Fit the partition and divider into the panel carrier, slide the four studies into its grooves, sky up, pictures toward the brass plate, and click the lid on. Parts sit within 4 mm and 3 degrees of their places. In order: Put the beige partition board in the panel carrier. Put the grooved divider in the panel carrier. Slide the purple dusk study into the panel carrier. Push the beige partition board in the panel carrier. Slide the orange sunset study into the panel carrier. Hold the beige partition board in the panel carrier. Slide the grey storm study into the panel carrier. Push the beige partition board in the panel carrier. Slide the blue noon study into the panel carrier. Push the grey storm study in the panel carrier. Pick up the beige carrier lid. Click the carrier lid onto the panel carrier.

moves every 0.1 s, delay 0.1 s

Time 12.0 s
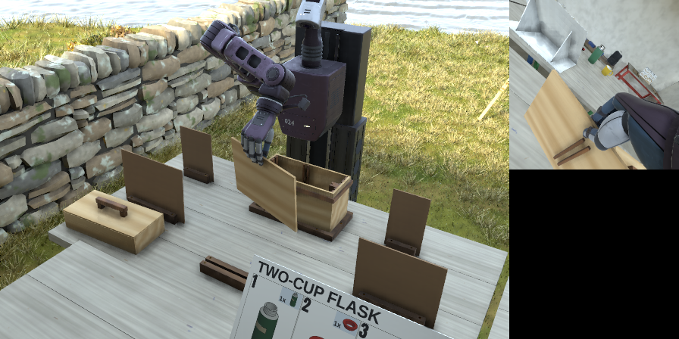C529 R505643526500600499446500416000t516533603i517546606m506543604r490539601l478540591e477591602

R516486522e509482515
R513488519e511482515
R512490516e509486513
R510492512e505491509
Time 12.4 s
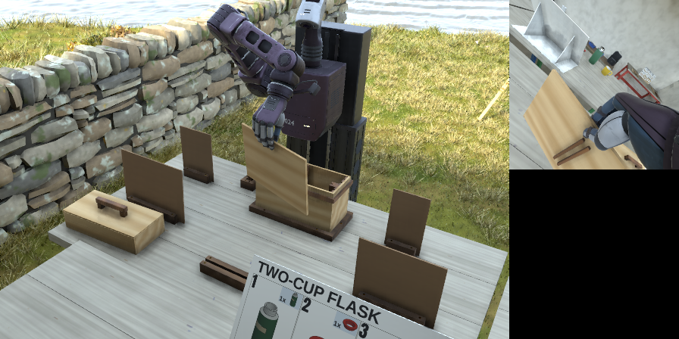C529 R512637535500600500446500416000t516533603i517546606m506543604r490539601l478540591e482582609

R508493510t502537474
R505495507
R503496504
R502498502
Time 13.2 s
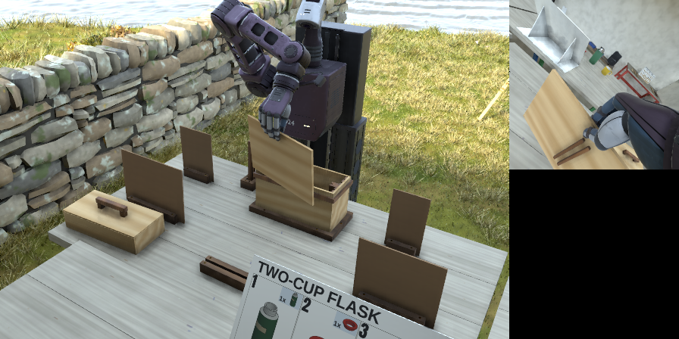C529 R515634540500600500446500416000t515533603i517546606m506543604r490539601l478540591e483579612

Rt501537474 B485500500
B470500500
B456500500
B447500500
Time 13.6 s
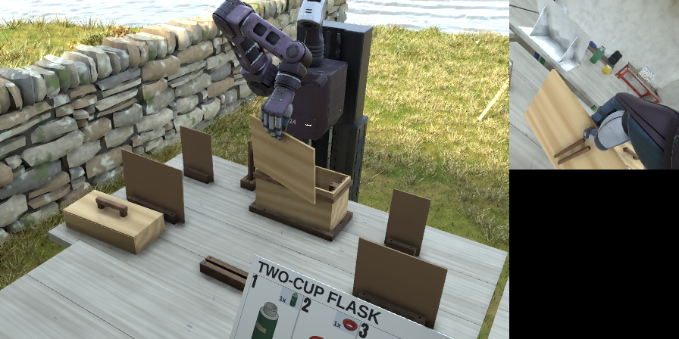C529 R518635544500600501446501416000t515533603i517546606m506543604r490539602l478540591e487579617

B445500500
Ri497471481 B448500500
B456500500
B470500500
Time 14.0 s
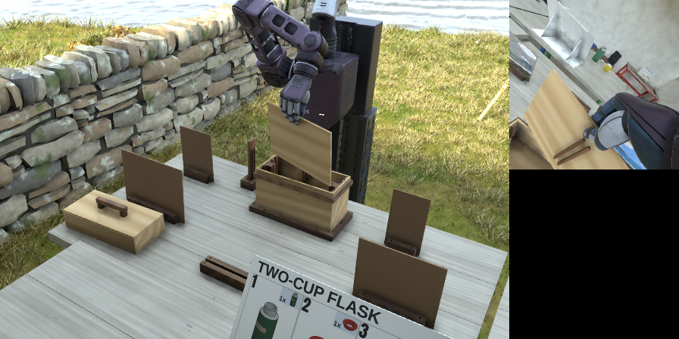C529 R530634565500600500446500416000t515533603i518546606m506543604r490539602l478540591e499579637

Rt500537475i497472482 B486500500
hold
hold
hold
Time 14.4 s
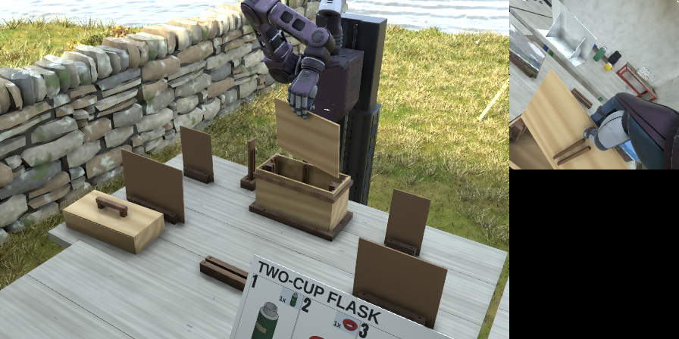C529 R535634572500600500446500416000t515533603i518546606m506543604r490540602l478540591e503579644

hold
hold
hold
hold
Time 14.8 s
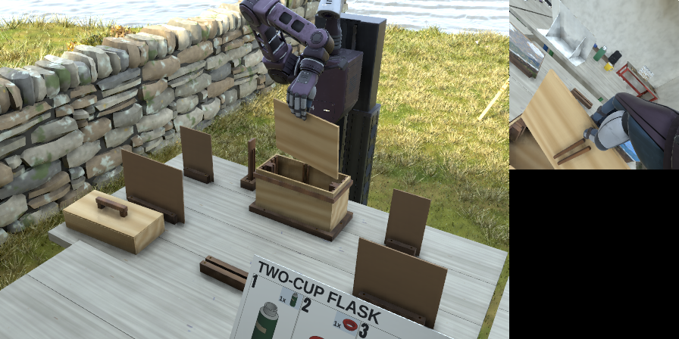C529 R534634572500600500446500416000t515533603i518545606m506543604r490540602l478540591e503579643

hold
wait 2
R501500501500499500500
R502500502499498501500
R502500503498497501500
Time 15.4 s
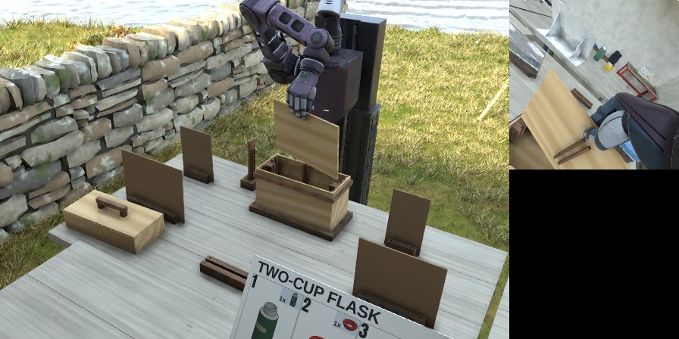C529 R534634572500600500446500416000t515533603i518545606m506543604r490540602l478540591e503579644

R503500504498496501500
R503500505498495501500
R504501505497494501500
R504501506497493501500
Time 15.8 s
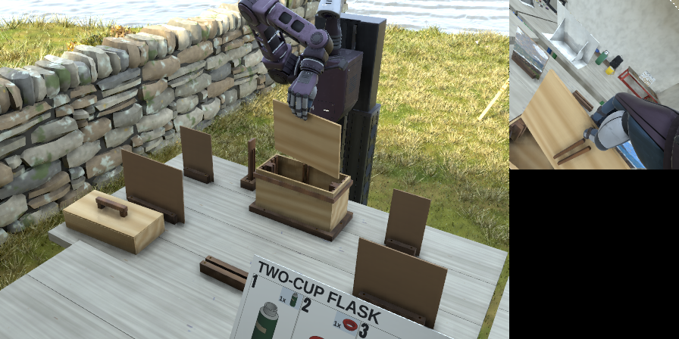C529 R535635573499600497451497413000t515533603i518545606m506543604r490540602l478540591e501578645

R504502506497492502500
R504502507497493502500t500537475m499488493
R504502506496493502500
R504501506496493501500m500489494
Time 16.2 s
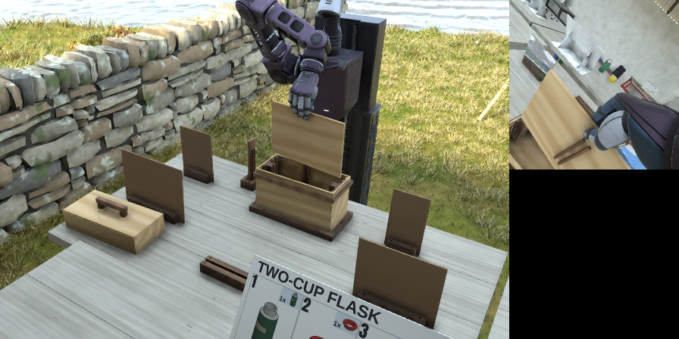C529 R537636576497600492461492408000t514533603i518545606m505543604r490540602l478540591e499578647

R504501506497493501500i497471481m501492496
R503501505498494501500m502495497
R503501503498495501500
R502500502498497501500m501492495r501495498
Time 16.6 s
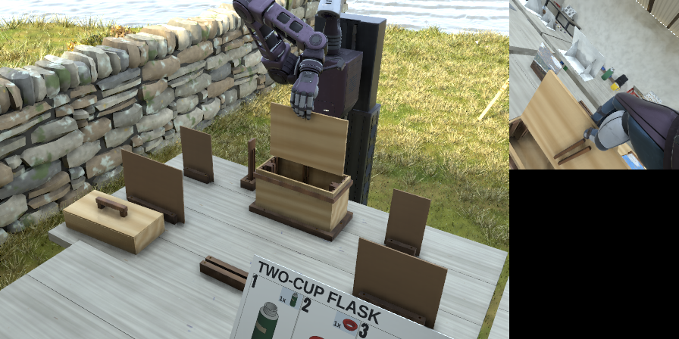C529 R538636578496599487470487406000t514533603i518545606m503543605r490540602l477540591e497578649

R502500502499498501500
hold
R501499501500499500500
hold
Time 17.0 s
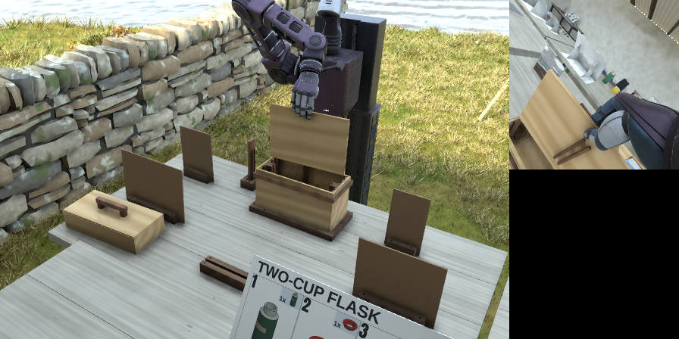C529 R538637578495599486473485405000t514533603i518545606m503543604r490540602l477540591e497578650

hold
Rt499537476m501492496l501499500
hold
R501500500
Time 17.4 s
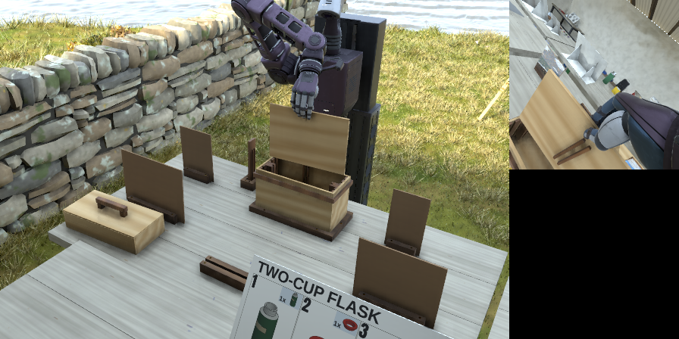C529 R538637579496599486474485405000t514533603i518545606m503543604r490541602l477540591e496578650

hold
R502501500500501500500
R502502500500502500500
R501504499500503501500
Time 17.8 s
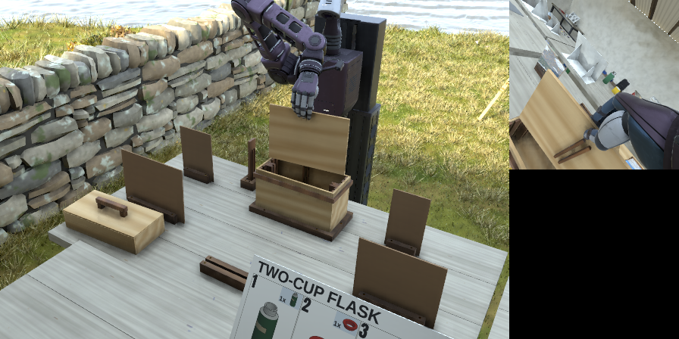C529 R538637579496599486473485405000t513532603i518545605m503543605r490541602l478540591e497578650

R501504499500503501500
R501504499500503501500
R501503500500503500500
R501503500
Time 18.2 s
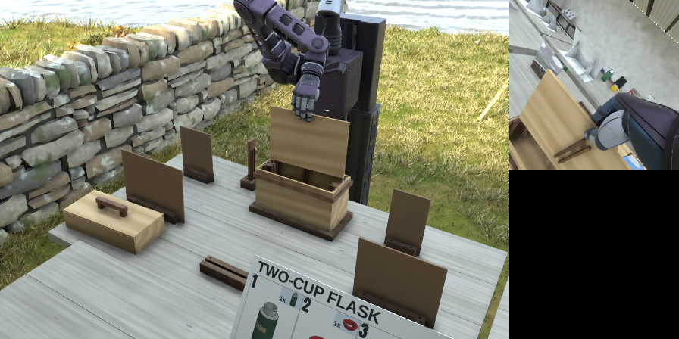C529 R538639578494599486470485406000t513532603i518545605m503543605r489541602l478540591e498578649

R501502500500501500500
hold
Rl502498499
hold
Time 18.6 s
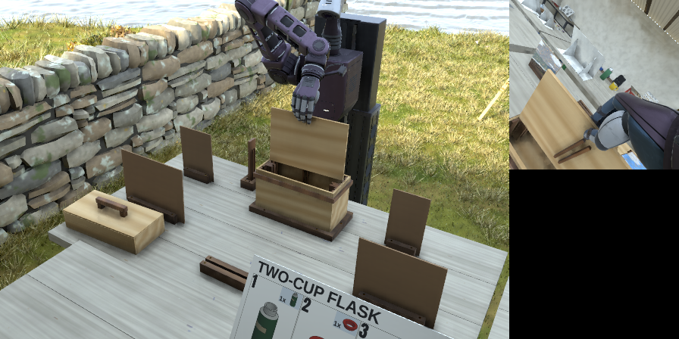C529 R538640578494599486468485407000t513532603i518545605m503543605r490541602l478540591e499578648

hold
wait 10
R501500500500501500500
hold
R501500500500501500500
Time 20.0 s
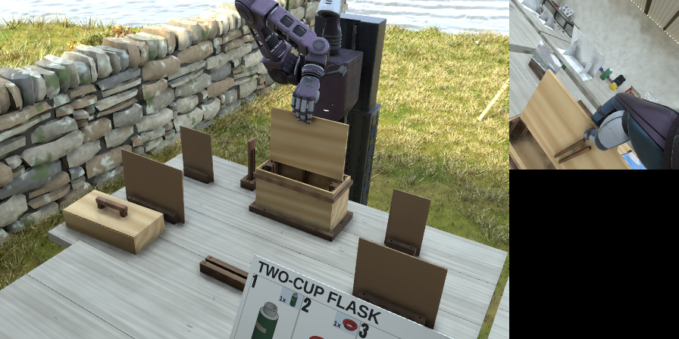C529 R538640578494599486467485407000t513532603i518545605m503543605r490540602l478540591e499578648

R501500500501501500500
R501500500501501500500t500537476l500498499
hold
R501500500500501500500
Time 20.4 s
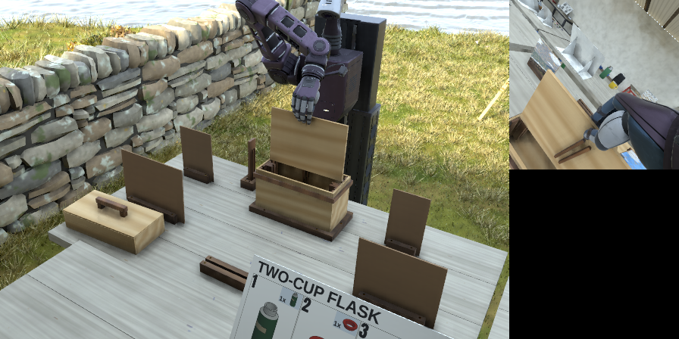C529 R538640578494599487466486407000t513532603i518545605m503543605r490540602l478539591e500578647

hold
hold
R501499501
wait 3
Re502498502
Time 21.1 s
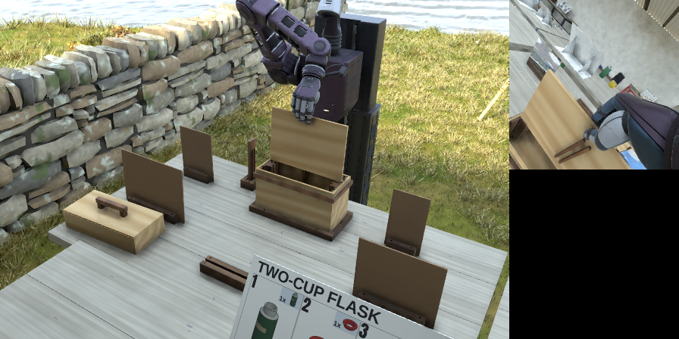C529 R538640578494599487465486407000t514532603i518545605m503543605r490540602l477539591e500578647

R501500500500500499500
R501500501
R500500501499499499500m500493497l502499499
R499500501499499499500
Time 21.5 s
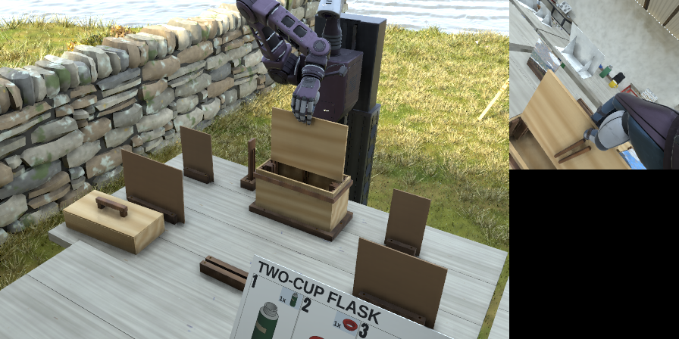C529 R538640578495599487465486407000t514532603i518545605m503543605r490540602l477539591e500577648

R499501502499499498500
Rm502495497
hold
R501500500
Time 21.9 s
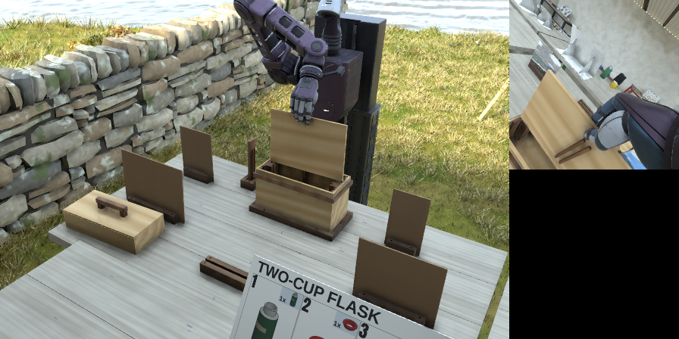C529 R538641579497599486466485407000t513532603i518545605m502543605r490540602l478539590e498578649

Rm500493496
hold
hold
R501499501m501494497
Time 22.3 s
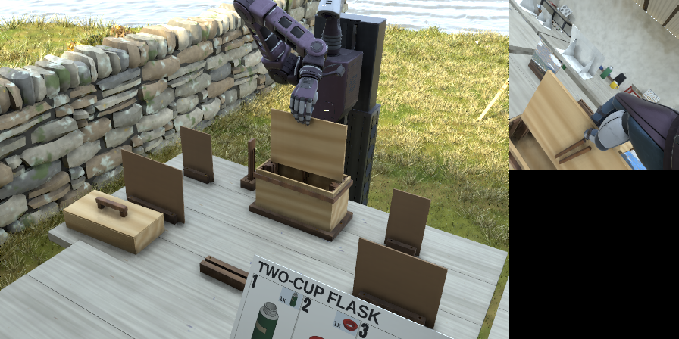C529 R538641579497599486466486407000t513532603i518545605m503543605r490540602l478539590e498578648

hold
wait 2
R501500500
R501502500
R501503500
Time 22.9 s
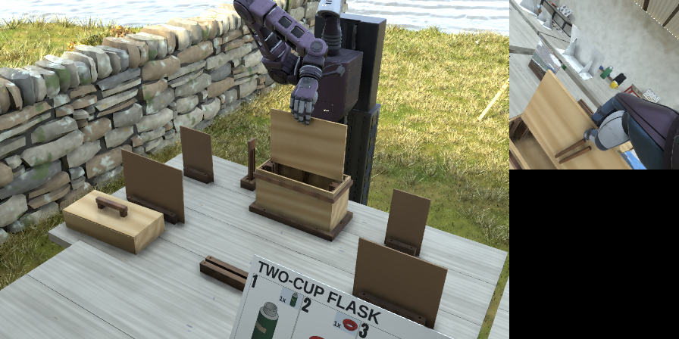C529 R538641579497599486466485407000t513532603i518545605m502543605r490540602l478539590e498578649

R502504500501500501500
hold
hold
hold
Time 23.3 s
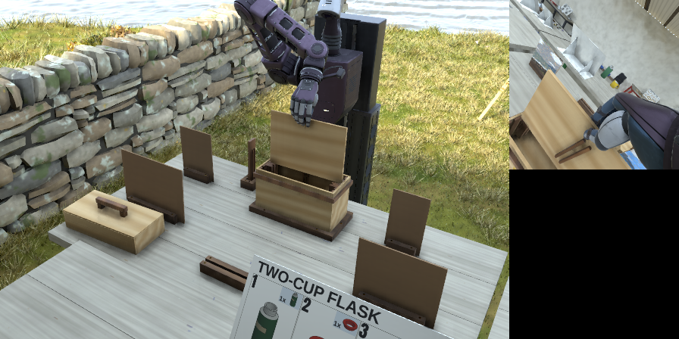C529 R538642579496599487466486407000t513532603i518545605m502543605r490540602l478539590e499578648

R500500500l500498499
R501502500
R501504500
R501506500
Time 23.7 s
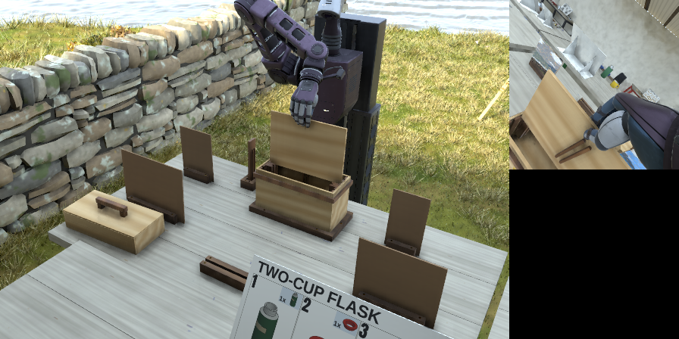C529 R538643579496599486466486407000t513532603i518545605m502543605r490540602l477539590e499578647

R501508500501500500500
R502510499
R502512499
R501515499
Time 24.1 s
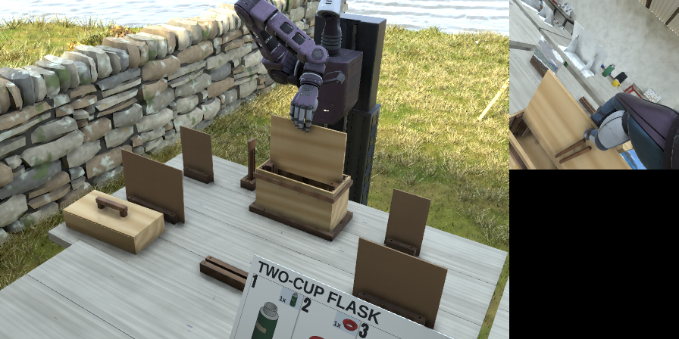C529 R538647578496599487466487407000t513532603i518545605m502543605r490540602l477539590e499579645

R501516499
R501517499e504505491
R501518500e504505491
R501518501e503506491
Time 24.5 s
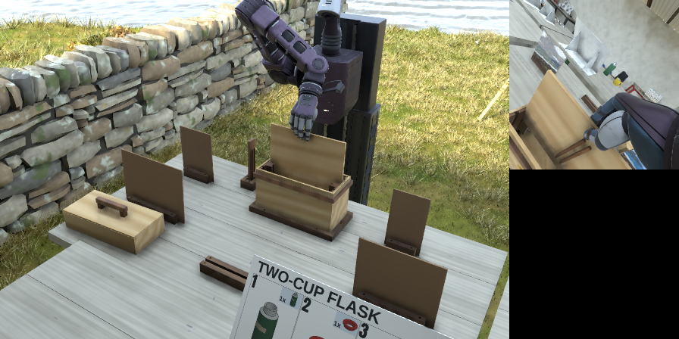C529 R538654578496599487466487407000t513532603i518545605m502543605r490540602l477539590e500582642

R501518501e502507490
R501518501e502508490
R501518500
R501518500e496514487
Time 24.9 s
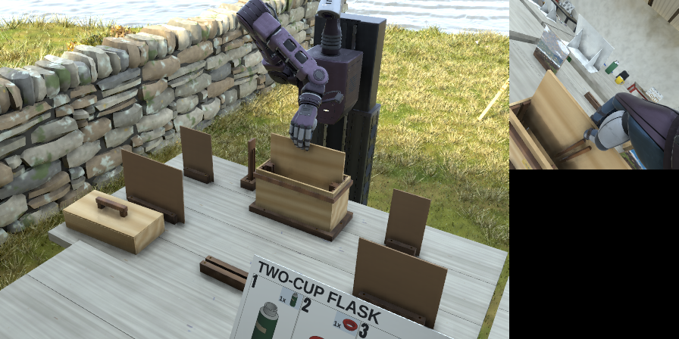C529 R538662578496599487466487407000t513532603i518545605m502543605r490540602l477539590e500584638

R501517500e491518486
R501515501e493516488
R500513501
R501512501
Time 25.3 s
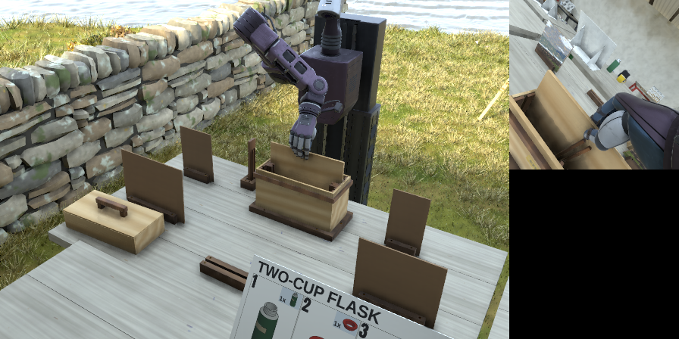C529 R538669578496599487466487407000t513532603i518545605m502543605r490540602l477539590e498591632

R501509500
R501507500
R501504500
R501503501
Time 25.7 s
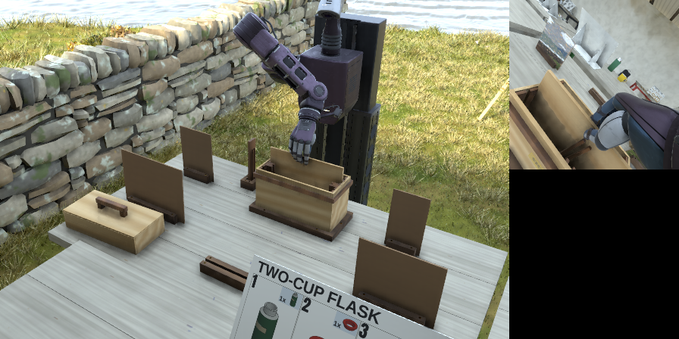C529 R538673578496599487466487407000t513532603i518545605m502543605r490540602l477539590e498594630

hold
R500500500
R500499500
hold
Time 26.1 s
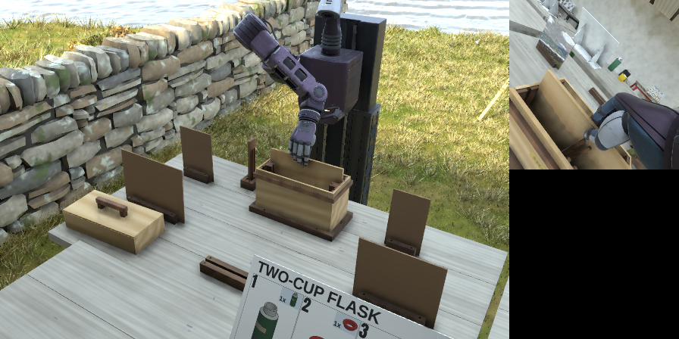C529 R538673578496599487466487407000t513532603i518545605m502543605r490540602l477539590e498594629

hold
Ri497471480r501496498l502498499
R501500500
R501502500
R501503500
R501504500
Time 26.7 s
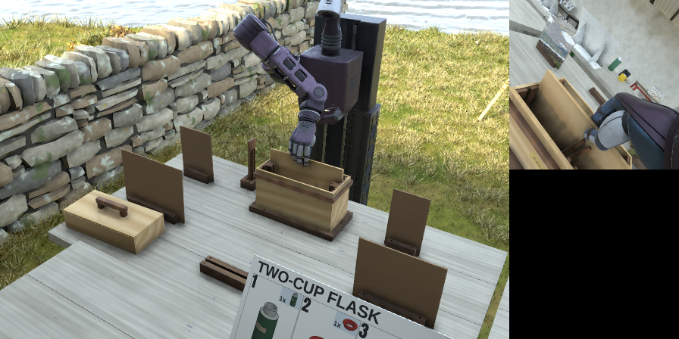C529 R538674578496599487466487407000t513532604i518545605m503543605r490540602l478539590e498594629

R501504501
R501504501
R501503501
R501502500
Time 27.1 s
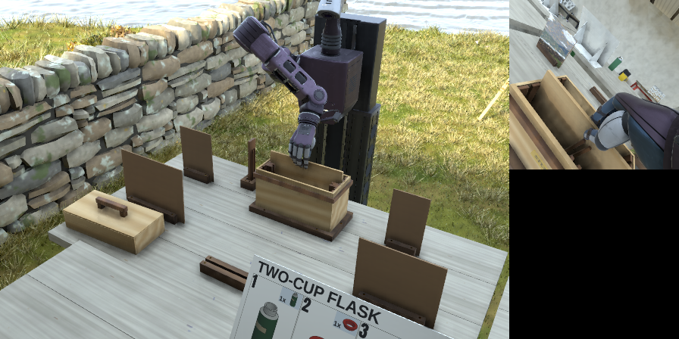C529 R538676578496599488466487407000t513532604i518545605m503543605r490540602l478539590e498596628

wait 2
R501501500t500529485i498477487m501495498r500497499
Rt499511496i499492496m500498499r500499500l500499500
Rt500499500i500501500m500501500r500501500l500501500
Rt500497500i500503500m500504500r500504500l500502500
Rt500496500i500505500m500505500r500504500l499505500
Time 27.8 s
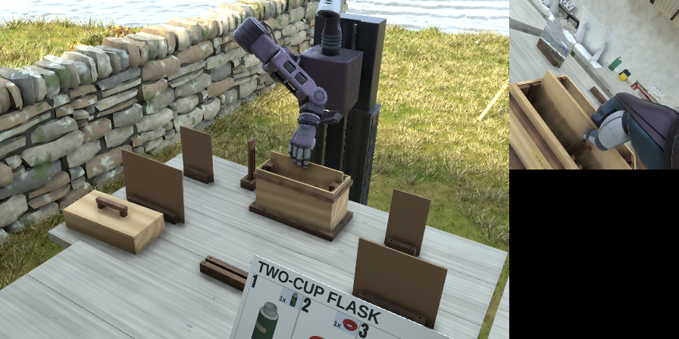C529 R538676578496599487466487407002t514530604i517546605m502543605r489541603l477539590e498596628

Rt499488500i500513500m500515500r500515500l499520501
Rt499490500m500512500l499518501
Rt499494500i500507500r501509499l500511501
Rm501503501r500506500l501506500
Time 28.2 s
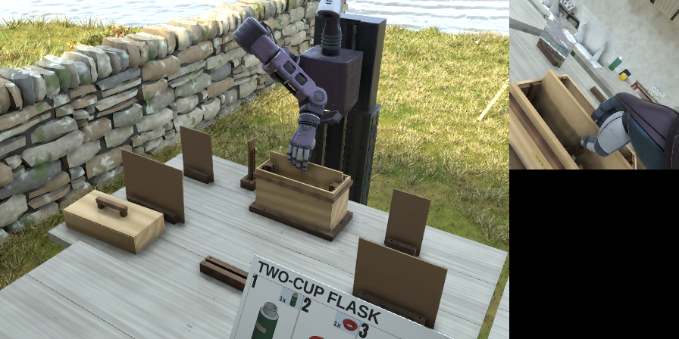C529 R538677578496599487466487407023t513521604i517557605m502556605r489553603l476555592e498596628

hold
R501499501
R501497501r500501500
R501494501
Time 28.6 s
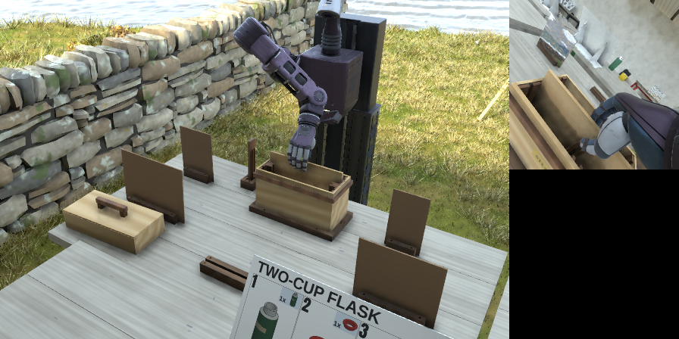C529 R538676578496599487466487407027t513519604i517559605m503559606r489559602l477561592e498596628

R501489500
R501485500
R500480501
R500477502501499500500
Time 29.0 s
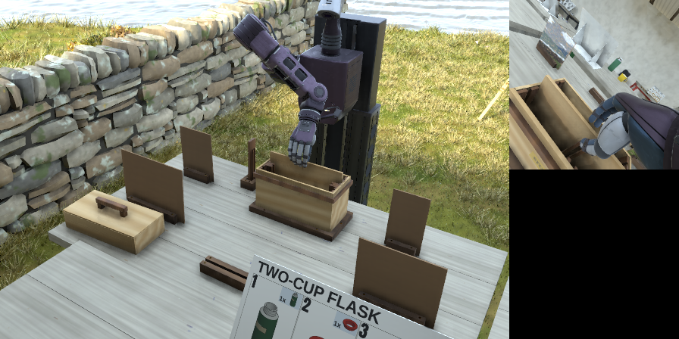C529 R538672578496599487466487407027t513519604i517559605m503559606r490559602l477561592e498594630

R499478503501496500500
R498482504502492500500e490489517
R496488506502488500500e486493517
R495493508503485500500
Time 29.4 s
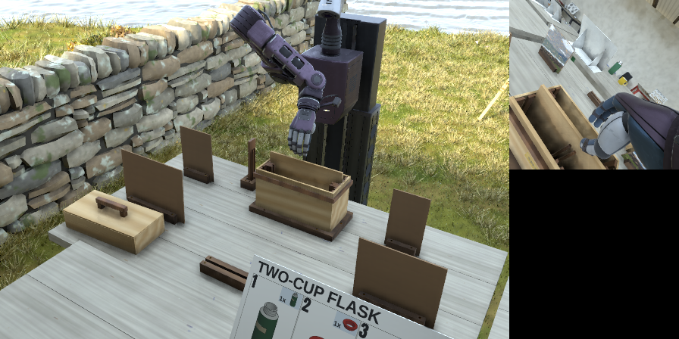C529 R538664579497599489471488405027t513519604i517559605m503559606r490559602l477561592e495589636

R495495508503485500500
R496496508503484500500
R496496508503484500500
R496495508503484500500
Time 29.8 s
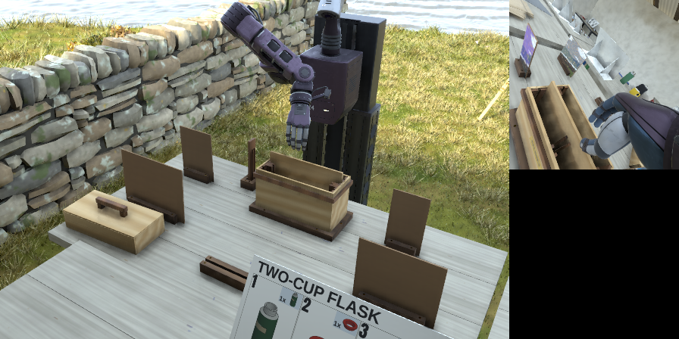C529 R536662582499600492493492401027t513519604i517559605m503559606r490559602l477561592e487588643

R495495509503485500500
R496495508503485500500
R496496507503486500500e490499513
R497496507502487500500
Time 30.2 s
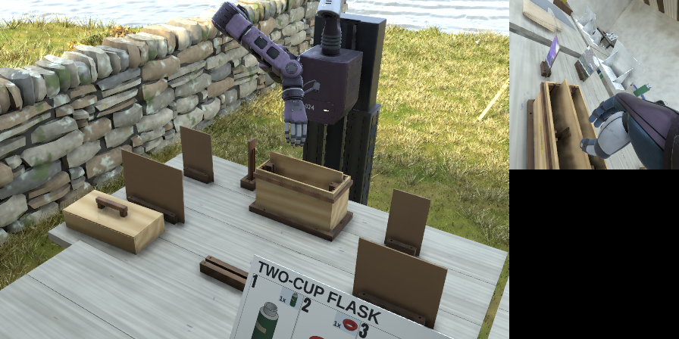C529 R534660586500600496515496401027t513519604i517559605m503559606r490559602l477561592e481589649

R498497506502490500500
R499498505502492501500
R499498503501494501500
R500499501501496500500
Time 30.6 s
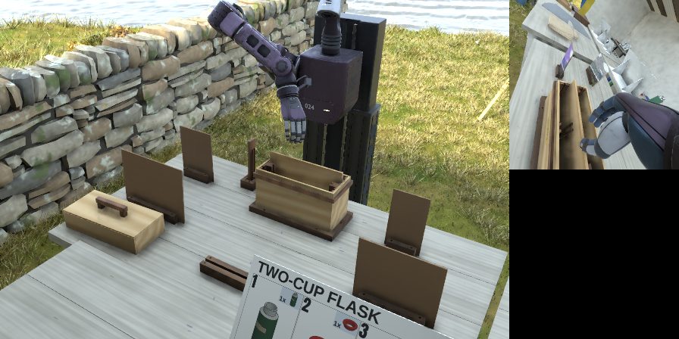C529 R533658589500600499530499405027t513519604i517559605m503559606r490559602l477561592e478589653

hold
R501500500
hold
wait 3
Re501497498
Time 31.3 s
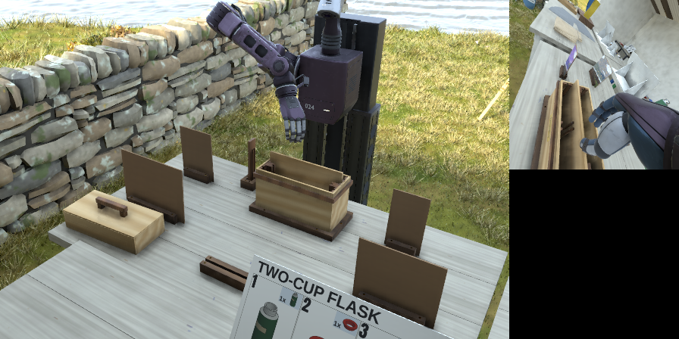C529 R532658589500600500533500406027t513519604i517559605m503559606r490559602l477561592e477590653

hold
R501501500e500495496
Re499494494
Re499493493
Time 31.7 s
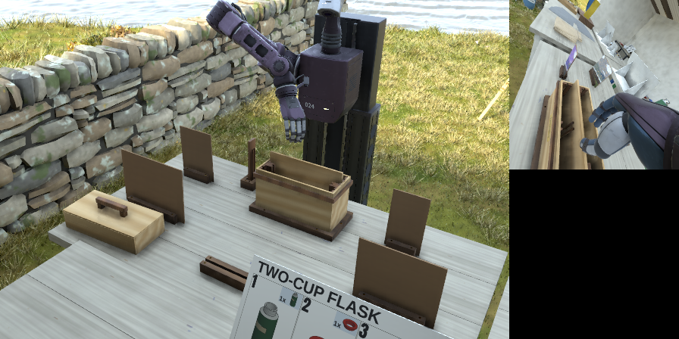C529 R532658589500600500533500406027t513519604i517559605m503559606r490559602l477561592e477589653

Re499494493
Re498494492
Re497494491
Re497494490
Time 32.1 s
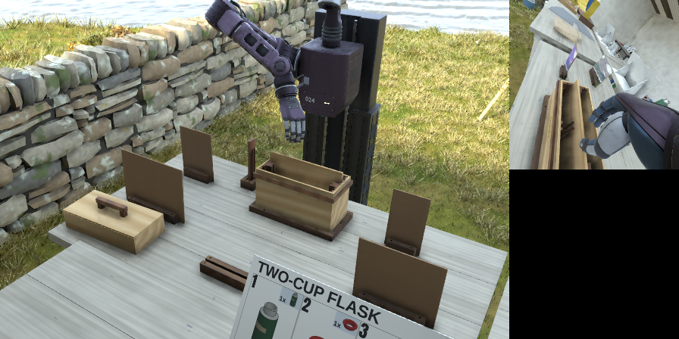C529 R532658589501600500533500406027t513519604i517559605m503559606r490559602l477561592e476586650

Re496495489
Re495496489
Re495497489
Re495497489
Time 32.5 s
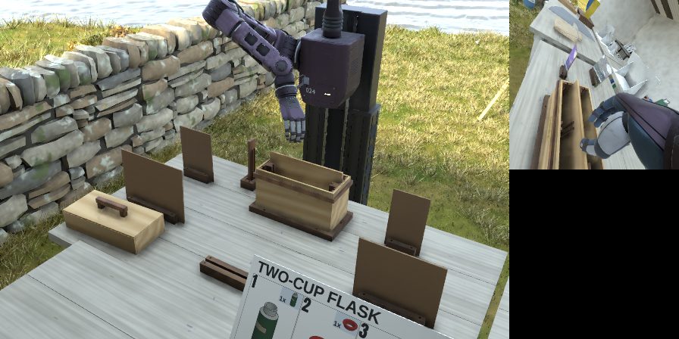C529 R532658589500600500533500406027t513519604i517559605m503559606r490559602l477561592e474584645

Re495497489
Re495498489
Re496499490
Re496499491
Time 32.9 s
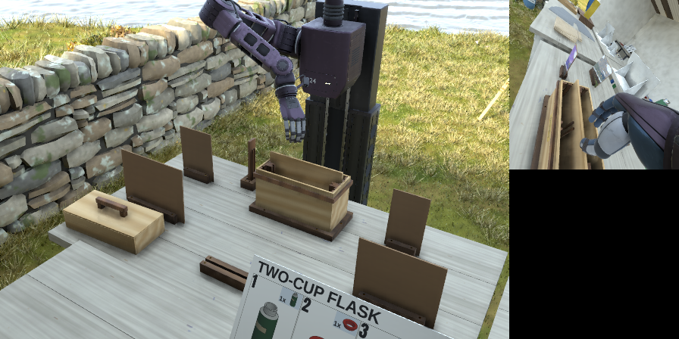C529 R532658589501600500533500406027t513519604i517559605m503559606r490559602l477561592e472582641

Re497500492
Re497500493
Re497500493
Re498499493
